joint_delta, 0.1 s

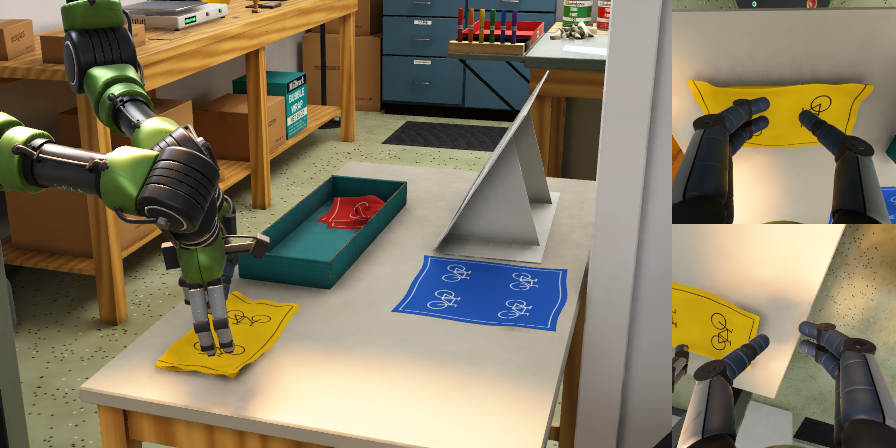R joints 4 8 79 41 -100 62, 503 -165 94, 10 10 -99, 40 -91 -5, 32, tips 0 -25 145, 12 24 146, -12 24 147. L joints -41 8 73 -32 -104 -56, 406 10 57, 0 -1 -100, 9 100 -1, 32, tips 0 25 145, 12 -24 147, -12 -24 147. Torso joints 795. Base. Camera 1006 -1127 621, -32 89 -34, 94 33 -1

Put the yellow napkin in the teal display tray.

R504494489555541591501t500499500i500500500m500500500 L503517473516488537501t500500500i500500500m500500500 B500500500
